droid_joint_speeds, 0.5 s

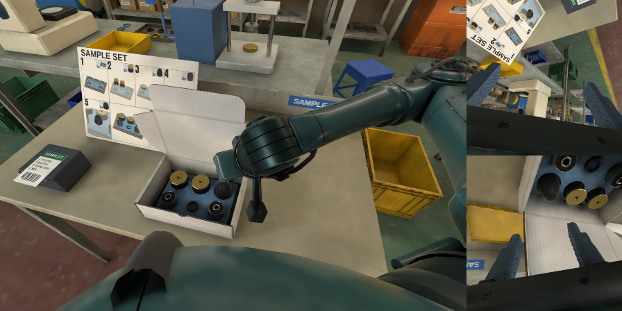R joints 81 41 -91 141 -132 95 -83, 374 -117 186, 53 1 -85, -1 100 1, 60. L joints 118 46 -89 95 -104 92 -119, 562 263 456, 60 18 -78, -27 96 0, 110. Torso joints 447. Base. Head -17 49. Camera 104 -23 552, 63 -20 -75, -30 -96 0

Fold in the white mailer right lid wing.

[0.01, 0.04, 0.01, 0.09, 0.02, 0.03, 0.03, 0.45, 0.00, 0.00, 0.00, 0.00, 0.00, 0.00, 0.00, 0.00, 0.000, 0.000, 0.000, 0.000, 0.00, 0.00]
